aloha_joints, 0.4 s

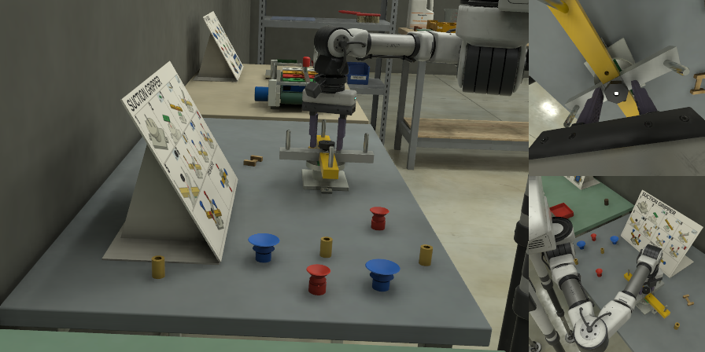R joints 88 88 -88 134 -90 93 -48, 564 -128 92, 0 0 -100, 100 6 0, 49. Torso joints 630. Base. Camera 216 1177 452, 34 -89 -31, -93 -36 3
[1.542, 1.529, -1.539, 2.334, -1.579, 1.624, -0.837, 0.44, 0.630, 0.000, 0.000, 0.000]

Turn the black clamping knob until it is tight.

[1.543, 1.534, -1.537, 2.333, -1.576, 1.620, -1.750, 0.44, 0.629, 0.000, 0.000, 0.000]
